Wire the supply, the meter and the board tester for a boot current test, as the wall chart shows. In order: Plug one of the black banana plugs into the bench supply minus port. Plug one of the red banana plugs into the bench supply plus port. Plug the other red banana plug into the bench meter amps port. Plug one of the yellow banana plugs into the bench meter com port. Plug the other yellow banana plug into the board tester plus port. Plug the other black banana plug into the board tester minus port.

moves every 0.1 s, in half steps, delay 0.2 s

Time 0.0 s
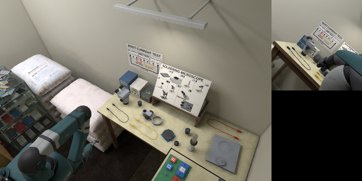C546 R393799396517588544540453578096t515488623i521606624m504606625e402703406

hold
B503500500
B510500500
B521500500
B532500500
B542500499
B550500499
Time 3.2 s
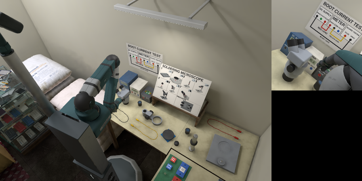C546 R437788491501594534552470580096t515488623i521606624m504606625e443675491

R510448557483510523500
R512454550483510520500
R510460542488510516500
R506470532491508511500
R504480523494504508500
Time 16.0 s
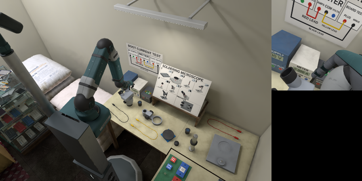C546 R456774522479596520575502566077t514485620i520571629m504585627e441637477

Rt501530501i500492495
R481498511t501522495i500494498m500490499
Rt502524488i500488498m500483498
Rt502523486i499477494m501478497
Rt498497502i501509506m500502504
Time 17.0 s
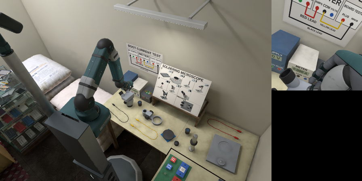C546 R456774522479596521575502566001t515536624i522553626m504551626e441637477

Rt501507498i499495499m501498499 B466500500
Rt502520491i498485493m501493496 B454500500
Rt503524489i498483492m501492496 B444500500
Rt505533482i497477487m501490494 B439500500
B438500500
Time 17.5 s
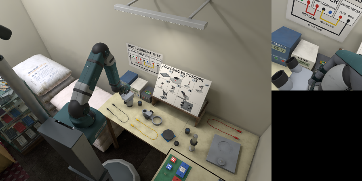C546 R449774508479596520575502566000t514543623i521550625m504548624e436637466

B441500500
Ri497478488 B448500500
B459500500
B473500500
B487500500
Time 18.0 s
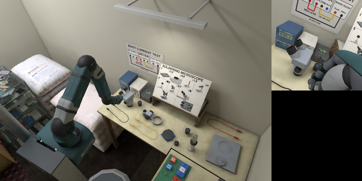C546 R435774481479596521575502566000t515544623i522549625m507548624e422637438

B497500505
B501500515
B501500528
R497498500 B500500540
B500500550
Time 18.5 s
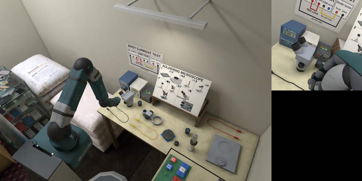C546 R432774478478596520574502567000t515544623i522549625m507548624e417637432

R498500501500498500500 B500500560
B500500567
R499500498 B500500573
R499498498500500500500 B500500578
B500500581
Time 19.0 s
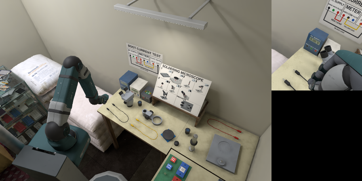C546 R403774487475596515557502582000t515544623i522549625m507548624e402637438

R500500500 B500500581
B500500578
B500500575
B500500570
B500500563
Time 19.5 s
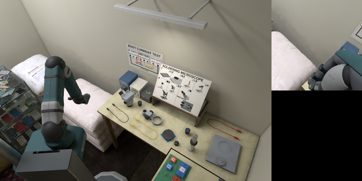C546 R364774488472596507531502595000t515544623i522549625m507548624e377637441

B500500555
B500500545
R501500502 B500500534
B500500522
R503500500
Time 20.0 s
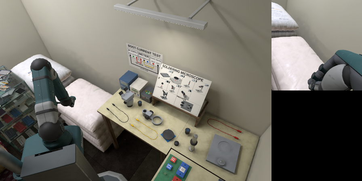C546 R338774482471596501511502599000t515544623i522549625m507548624e358637438

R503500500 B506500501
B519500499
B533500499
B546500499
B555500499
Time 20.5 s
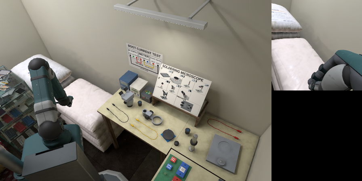C546 R334774484471596501509502600000t515544623i522549625m507548624e354637441

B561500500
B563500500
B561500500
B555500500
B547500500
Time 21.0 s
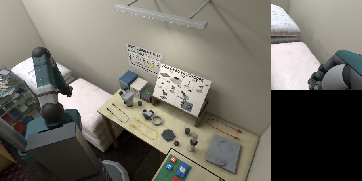C546 R326774511471596500509502600000t515544623i522549625m507548624e346637468

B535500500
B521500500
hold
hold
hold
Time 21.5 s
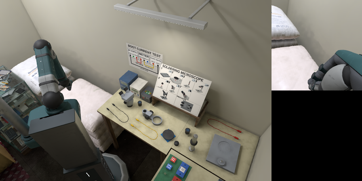C546 R319775533471596500509503600000t515544623i522549625m507548624e340637489

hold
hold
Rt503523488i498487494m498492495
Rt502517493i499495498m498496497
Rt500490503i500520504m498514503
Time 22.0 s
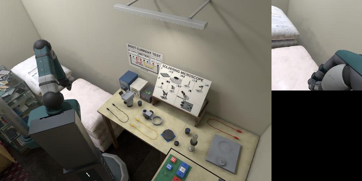C546 R319774532471596500509502600000t515544623i522549625m507548624e340637489

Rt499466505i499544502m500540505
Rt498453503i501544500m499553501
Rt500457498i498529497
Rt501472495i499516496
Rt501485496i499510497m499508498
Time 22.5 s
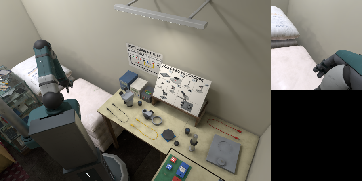C546 R320774532471596500509502600069t514509628i523593628m505593628e340637489

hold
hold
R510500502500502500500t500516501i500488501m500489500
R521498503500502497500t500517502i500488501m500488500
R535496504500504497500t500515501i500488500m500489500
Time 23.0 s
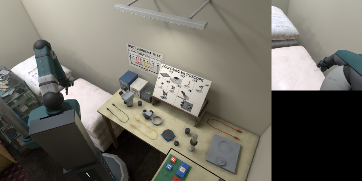C546 R320774532471596500509502600096t515489623i521605625m504606625e340637489

R546496505502506496500t500512500i500490500m500488500
R562494504500508494500t500512500i500488500m500488500
R573494505499508493500t500513500i500489500m500488500
R576494505499510493500t500511500i500489500m500488500
R578496504502510493500t500508500i500489500m500488500
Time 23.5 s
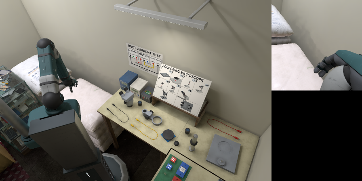C546 R331773533475597502514502599055t515513625i521583626m504585625e346636489

R579496503500510494500t500502499i500497499m500498499
R579496500499512493500t501514497i499490498m500495499
R580496497499514496500t500503499i500496499m500498499
R580496494499514496500t501514497i500488498m500493499
R578496493500516497500t500499500i500501500m500499500
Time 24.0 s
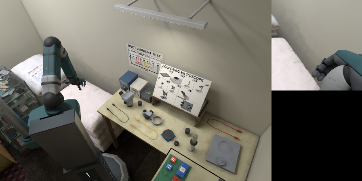C546 R351772534480598504524501597028t516528623i521569624m504573625e357634490

R577496491500516497500t501511498i500494499m500496500
R577496488500518497500t499491502i500506502m500500501
R578496485500520500500
R579496484500520500500
R579498484499520498500m500501500
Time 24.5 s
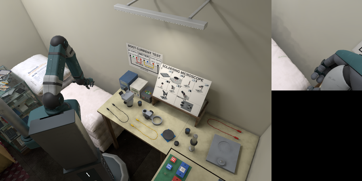C546 R371771531483598507538500592022t516531623i521566625m504569625e369633488

R579498481499520498500
R579498478500520500500
R578498474502520499500
R574498472500520500500
R565498475499516498500
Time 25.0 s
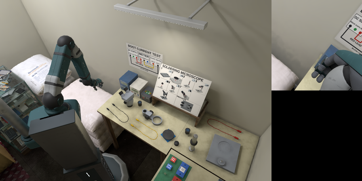C546 R391770527484598510555500584031t515524624i521570626m504570625e381632485

R554498480499514498500
R541500483500510500500
R531500486500508500500
R518500490
hold
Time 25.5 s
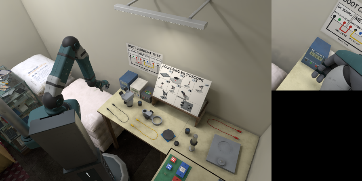C546 R404770522486598512565500576031t515524624i521570626m504570625e390631481

hold
R501500502500500500500
hold
R502508499e500508500
R500518497e500520500
R500532500e500532500
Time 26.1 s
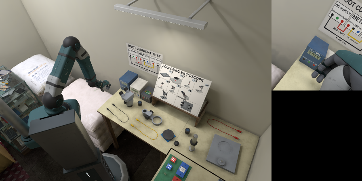C546 R406770521486598512566500575031t515524624i521570626m504570625e391631480

R498542501e501542502
R500554500e502552506
R500552500e502552506
R500546500e501546502
R500540500e500542500
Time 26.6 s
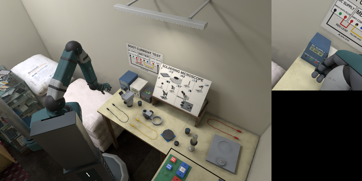C546 R406779521486598512566500575031t515524624i521570626m504570625e392641481

R500538500e499540498
R500540500e499540498
R500544500e500544500
R500544500e500544500
R500542500e500544500
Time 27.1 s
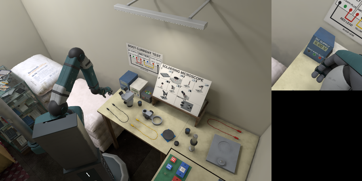C546 R406791521486598512566500575031t515524624i521570626m504570625e392652481

R500542500e500542500
R500540500e500542500
R500540500e500540500
R500534500e499536496
R500524500e496526493
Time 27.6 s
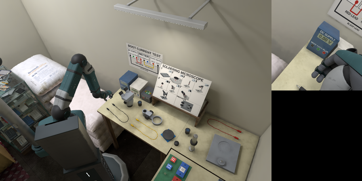C546 R406802521486598512566500575031t515524624i521570626m504570625e392664481

hold
R500502500
hold
hold
hold
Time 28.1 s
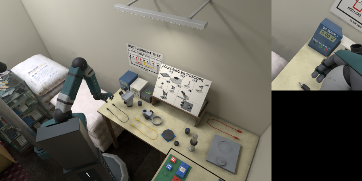C546 R406807521486598512566500575031t515524624i521570626m504570625e391669480

R504504499t500501500i500499500
R508510501502502499500t501506499i500495499m500498500
R514516504t500501500i500499500m500501500
R517522507503502497500t501507499i500495499m500498500
R519530507503504497500t500498500i500501500m500501500
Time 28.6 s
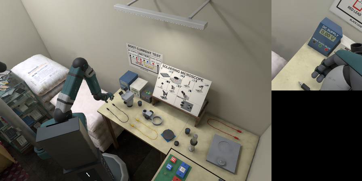C546 R407808521486598512566500575028t515526624i521568625m504570625e392670481

R521536508503504497500t500505499i500496499m500497499
R521538508503504497500t499497501i500502501m500499500
R518540508
R514542509502502499500
R509544511t500498500i500501500
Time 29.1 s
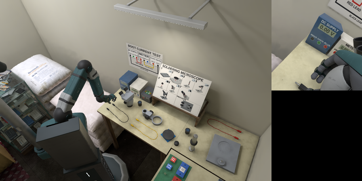C546 R412816523488598515568497573022t515529623i521565625m504568625e397678485

R505538509
R502530506
R500522503
R498516501
R498510501500500500500
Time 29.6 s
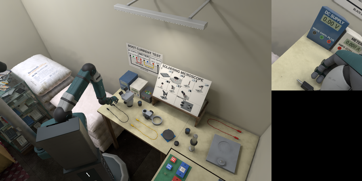C546 R414826525489598516569496573027t515526624i521568626m504568625e400688489

hold
hold
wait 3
R501500502
hold
R501500502
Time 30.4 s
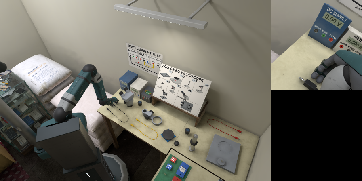C546 R413829526488598516569496573027t515526624i521568626m504568625e400691489

hold
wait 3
R500502500
R500504500
hold
R500502500
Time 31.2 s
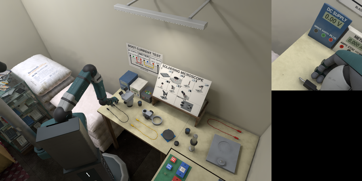C546 R414829526489598516569496573027t515526624i521568626m504568625e400691489

hold
R500502500
hold
R500502500m500500501
R500504500
R500500500
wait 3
Rm500501501
Rm500501500
Rt500504500i500495500m500495500
Ri500494500
Rt500504500i500494500m500495500
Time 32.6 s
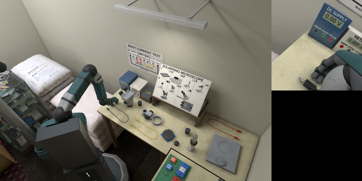C546 R414829526489598516569496573027t515526624i521568626m504567625e400691490

Rt500504500i500494500m500495500
Ri500494500m500495500
Rt500503500i500494500m500495500
Rt500504500i500494499m500495500
Rt500499500i500498499m500495500
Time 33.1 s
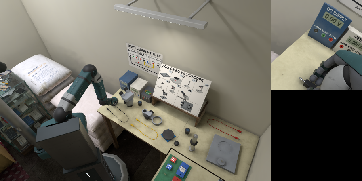C546 R414829526489598516569496573013t515531624i521559626m504560625e400691490

Rm500495500
Rt501507498i500495498m500499499
Rt502522493i499487495m500496497
Rt504534486i498479491m500492495
Rt504535484i498477489m500490495
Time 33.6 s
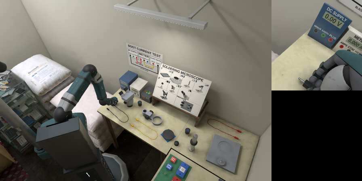C546 R414829526489598516569496573009t515531624i521555625m504555625e400691490

Rm501489495
Rt504532485i498478489m501490495
Rt504526489i499482492m501492496
Rt504529487i499479490m500490495
Rt505532485i499477489m500489495
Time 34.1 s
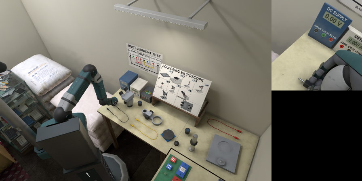C546 R414829526489598516569496573006t515534624i521555625m505556625e400691490

Rt505534484i500476488m500489494
Rm501489494
hold
Rt504528488i499480491m501491496
R498498501t504527488
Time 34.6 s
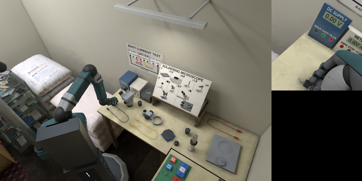C546 R414829526489598516569496573005t514534624i521555625m504556625e400691490

R496494501500498500500t504531486i499478489m501490495
R493486504t504530486
R491480508500496500500t503524490i500482492m501492496
R488478511
R484476512498496501500i497484493
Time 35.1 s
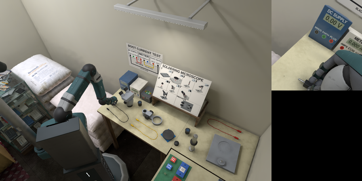C546 R413827527488598516568496573006t514534624i521554625m504556625e399690489

R483474514t504526490i493485493m501490496
R483476514498498504500
R483482514498500504500i496483492
R486486515498500504500
R489490512498500504500
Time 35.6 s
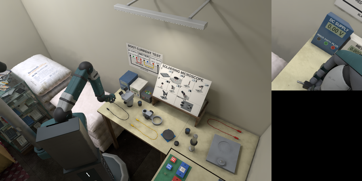C546 R409821530487598514566498575005t513534624i518554625m504556625e395684489

R492492509
R494496505i494490496
Rt504517492i495492496m500493496
R500500500t505519490i496487494m500491496
Rt506520490i497486492
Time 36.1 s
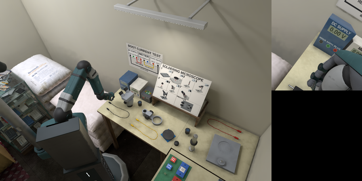C546 R407819532484598513566501575000t512547620i521545623m505552624e393681488

Ri496488493
Rt506519490i497488493m500490495
hold
Rt506517492m501493497
Rt505514494i498492496m502491495
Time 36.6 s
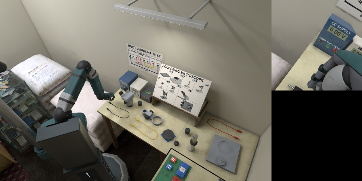C546 R407819532484598513566501575000t512548620i521543622m503552624e393681488

Rt504499501i500509503m502490489
Rt503472507i500534507m503486472
Rt498450505i497552504m503491459
Rt499451503i496545500m503496462
Rt502469497i496525496m500504478
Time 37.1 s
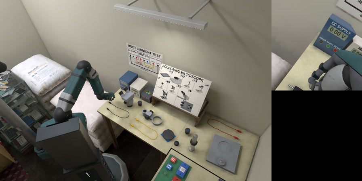C546 R407819532484598513566501575002t516536625i522564628m506542607e393681488

Rt503481496i496515496
hold
Ri498505498m500500498
Rt500513501i499486501
Rt500515501i499483498
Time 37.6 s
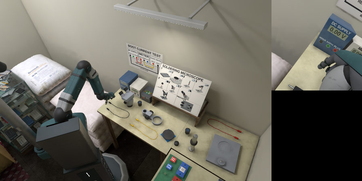C546 R407819532484598513566501575070t515489623i516605624m506543575e393681488

Rt500513499i500485494
Rt500509493i501486483
Rt500511486i501489485
Rt500510484i501490490
Rt501511489i501491498
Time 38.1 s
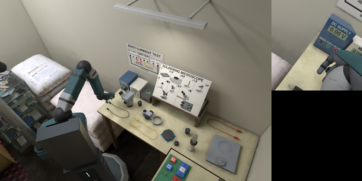C546 R407819532484598513566501575039t516508621i516579613m506543574e393681488

Rt501511494i500495500
Rt501510498i500495500
Rt500504499i500499499
Rt500502499i501494498m500500498
Rt500499500i500497500m500501500
